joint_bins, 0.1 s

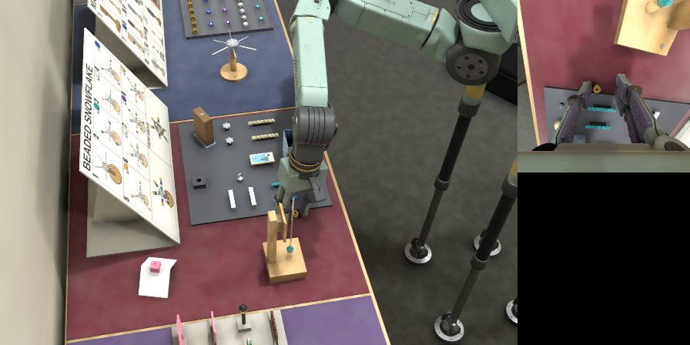R joints 31 106 -95 114 -84 77 -20, 664 201 20, 12 3 -99, 97 20 13, 40. Torso joints 616. Base. Camera 878 1019 1110, -11 -65 -75, -98 17 0

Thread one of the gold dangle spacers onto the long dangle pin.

128 127 128 127 128 128 122 85 128 128 128 128
